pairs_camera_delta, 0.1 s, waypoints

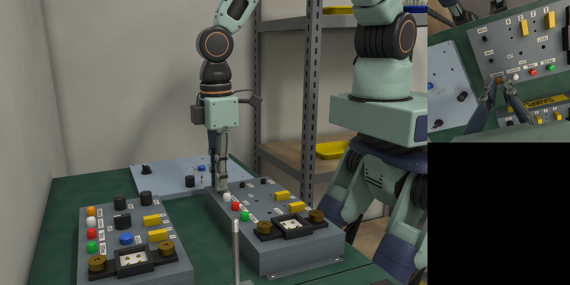R 11 80 764, 4 96 28, 33 25 -91, 14. Base. Camera 348, -3 -96 -28

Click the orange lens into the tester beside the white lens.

position x=+1 y=+3 z=+0 rotation rx=-0.3 ry=-0.1 rz=+0.3 grip=-14 | base forward=+0 left=+0 turn_left=+0.0
